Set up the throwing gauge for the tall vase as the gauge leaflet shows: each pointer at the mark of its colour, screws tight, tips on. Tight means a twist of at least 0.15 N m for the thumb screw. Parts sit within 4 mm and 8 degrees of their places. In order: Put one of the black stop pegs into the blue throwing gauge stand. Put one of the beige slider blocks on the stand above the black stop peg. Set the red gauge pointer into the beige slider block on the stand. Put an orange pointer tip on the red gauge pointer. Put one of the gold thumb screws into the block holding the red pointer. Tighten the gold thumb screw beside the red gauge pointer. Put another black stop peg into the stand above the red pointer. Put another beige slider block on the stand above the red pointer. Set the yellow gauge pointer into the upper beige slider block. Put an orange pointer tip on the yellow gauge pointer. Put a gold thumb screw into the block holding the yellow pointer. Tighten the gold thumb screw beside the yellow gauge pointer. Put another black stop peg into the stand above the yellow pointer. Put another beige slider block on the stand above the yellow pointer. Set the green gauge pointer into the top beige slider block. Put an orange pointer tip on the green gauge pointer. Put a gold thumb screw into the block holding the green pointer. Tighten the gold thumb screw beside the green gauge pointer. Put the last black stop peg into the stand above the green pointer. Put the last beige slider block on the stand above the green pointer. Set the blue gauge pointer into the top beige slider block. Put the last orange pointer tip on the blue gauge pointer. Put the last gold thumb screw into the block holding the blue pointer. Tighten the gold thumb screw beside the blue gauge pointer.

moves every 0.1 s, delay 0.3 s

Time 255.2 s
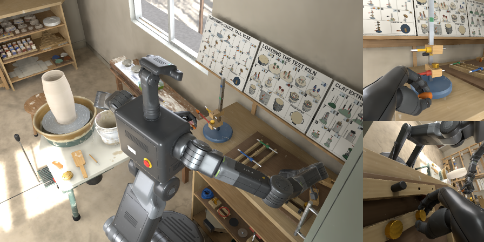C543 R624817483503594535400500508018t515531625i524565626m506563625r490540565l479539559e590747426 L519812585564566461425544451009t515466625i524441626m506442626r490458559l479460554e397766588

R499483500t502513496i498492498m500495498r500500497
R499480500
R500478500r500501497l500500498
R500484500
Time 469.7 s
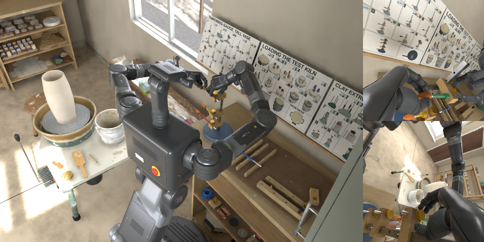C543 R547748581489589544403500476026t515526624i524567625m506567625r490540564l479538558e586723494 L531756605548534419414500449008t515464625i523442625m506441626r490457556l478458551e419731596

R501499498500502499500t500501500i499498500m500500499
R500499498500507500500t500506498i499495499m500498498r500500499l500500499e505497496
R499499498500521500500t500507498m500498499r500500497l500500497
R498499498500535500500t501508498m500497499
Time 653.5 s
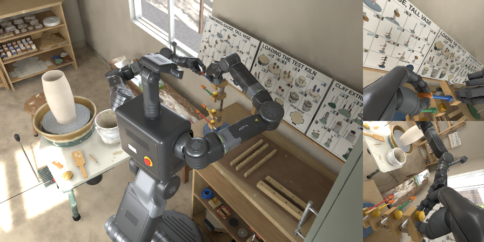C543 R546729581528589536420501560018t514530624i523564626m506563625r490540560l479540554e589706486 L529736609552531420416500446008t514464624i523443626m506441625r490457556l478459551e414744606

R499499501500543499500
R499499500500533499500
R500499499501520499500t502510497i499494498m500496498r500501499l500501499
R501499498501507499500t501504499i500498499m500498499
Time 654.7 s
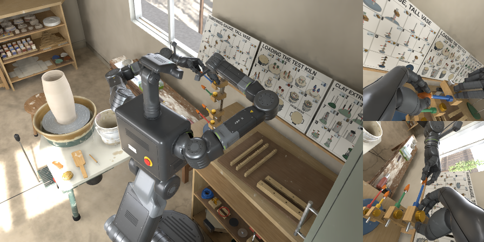C543 R546729580540589521451501587024t515527625i524567625m506566625r490541557l478541552e584695489 L529736609552531420416500446008t514464624i523443626m506441625r490457556l478459551e414744606

R503499498500451501500
R504500498500450500500i500499500r500499504l500500502
R504499499500448500500r500499504
R502499499500456500500t501506500i500495500m500495500r500499507l500498507
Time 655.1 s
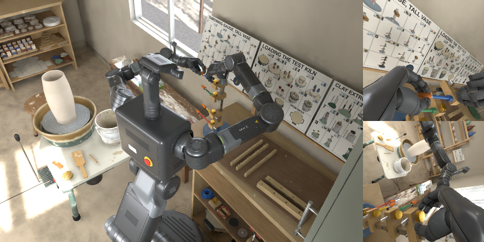C543 R546729581517589542407500538029t514525624i524569625m506568625r490541558l478541552e589709487 L529736609552531420416500446008t514464624i523443626m506441625r490457556l478459551e414744606

R500499499500472501500l501498506
R500499498500487500500i500495500m500495500
R500499497499496499500t500500499i500499500m500495500
R501499497499500499500m500495500
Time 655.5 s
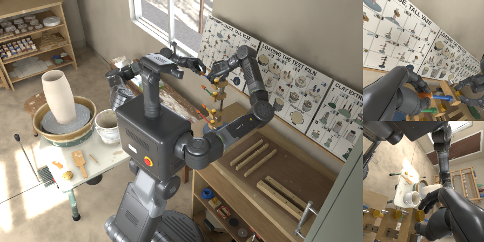C543 R546729581490589545402500479026t515526625i524568625m506567625r491540563l478540555e583716499 L529736609552531420416500446008t514464624i523443626m506441625r490457556l478459551e413744606

R500499498500504500500t500505499i500497499m500500499
R500499498500513500500t501510498i499495499m500499498r500501498l500500498e509498488
R499499498500527500500t501511498m500497498r500500497
R498499497500537500500i499495499l501500497
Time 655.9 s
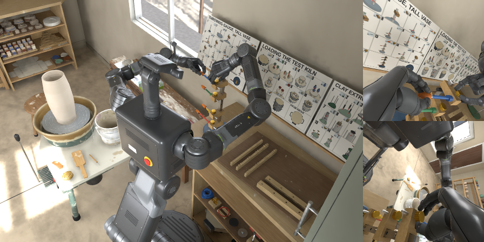C543 R546729581485589543405500468021t515528624i524565626m506562626r491540566l479539560e580715502 L528736609552531420416500446008t514464624i523443626m506441625r490457556l478459551e413744606

R497499497501542500500t502510497i499493498m499495498r500500497
R497499498501543500500t502511497m499494498r500500497l501501497e512484475 Lt503487496
R497499499501543500500r500500497
R497499499500543500500r499500497l500500498
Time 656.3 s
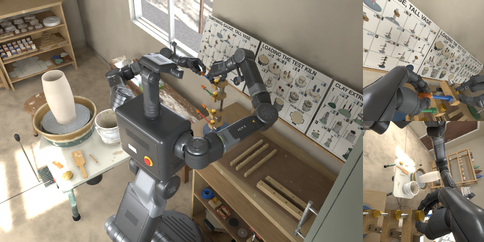C543 R546729581504589545400500508019t514530624i524565626m507563625r491540563l479539557e586715494 L529736609552531420416500446008t514464624i523443626m506441625r490457556l478459551e414744606

R497499500500543500500r499500497l500500498
R498499500501543500500
R498499500501543499500
R498499500501543499500r500501499l500501499e477468519
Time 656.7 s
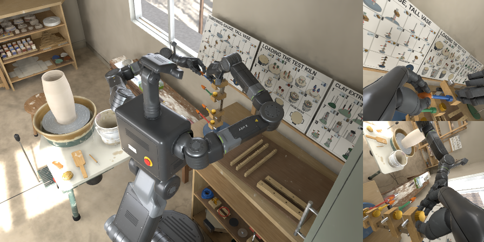C543 R546729581529589534422501563018t514530624i524564625m506563625r490540559l479540554e589707486 L528736609552531420416500446008t515464625i523443626m506441625r490457556l478459551e414744606

R499499501500543499500
R500499501500537499500
R500499499500524499500r500501499l500501499
R500499498500512499500
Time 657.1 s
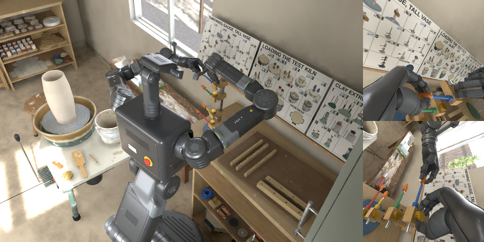C543 R546729581542589516464500593018t514530624i524564625m506563625r490540558l479540553e583695490 L529736609552531420416500446008t515464625i523443626m506441625r490457556l478459551e414744606

hold
Rr500502499
hold
hold
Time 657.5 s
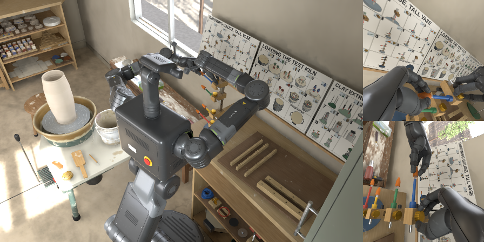C543 R545729581545589500501500600018t515530624i524564625m506562625r490541557l478541551e576689496 L529736609552531420416500446008t515464625i523443626m506441625r490457556l478459551e414744606

R500499498500498500500t501506498i499497499m500497499
R500499497500492500500t500501500i500499500m500499500r500499500
R500499496500476500500t500499500i500501500m500501500e517511484
R501499494500459500500t500499500i500502500m500502500e526520475
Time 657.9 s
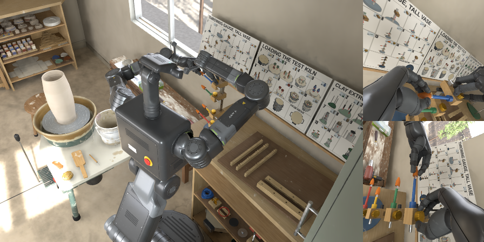C543 R546729581546589499501500600018t515530624i524564625m506562625r490543556l478542551e576689497 L529736609552531420416500446008t515464624i523443626m506441625r490457556l478459551e414744606

R502499494500451500500t500498500i500502500m500503500
R503499495500451500500t500497500i500503500m500502500
R503499497500452501500t500497500i500503500m500503500
R503498497500453501500
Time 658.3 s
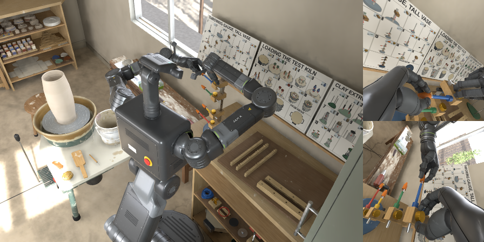C543 R546729581542589517462501592022t515528624i524566625m506565625r490542556l478542551e582693490 L529736609552531420416500446008t515464625i523443626m506441625r490457556l478459551e414744606

R504499498500452501500m500501500
R504499498500451501500m500501500r500500501l500500501
R504499499500449501500i500499500r500498503l500499504
R503499499500449500500t500501500m501498500r500498510l501498507
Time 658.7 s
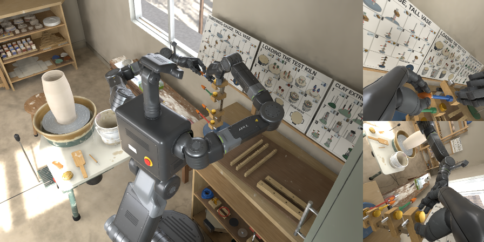C543 R546729580522589539412501548029t515525624i524570625m506568626r490542556l478542551e589706486 L529736609552531420416500446008t515464625i523443626m506441625r490457556l478459551e414744606

R502499499500461500500t500505500i500495500m501495500l501498507
R500499498500477500500i500495500m500495500
R500499497500490500500t500505500i500494500m500494500 Lt501488496
Rt500499500i500494500m500494500
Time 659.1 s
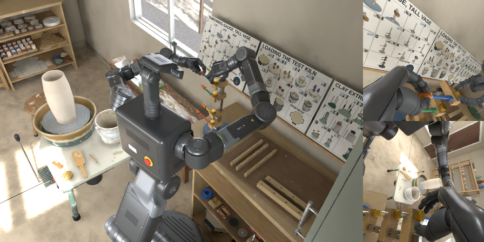C543 R546729581495589545401500488028t515525624i524569625m506568626r490540561l478540555e585715497 L529736609552531420416500446008t515464625i523443626m506441625r490457556l478459551e413744606

R501499498499501500500t500501499i500499499m500499499
R500499498499506500500t501507498i499498499m500498498r500501499l500500499
R500500498500517500500t501512497i499497499m500497498r500500497l500500497
R499499497500531499500t502513497i499495499m500495498l501500497e518500474
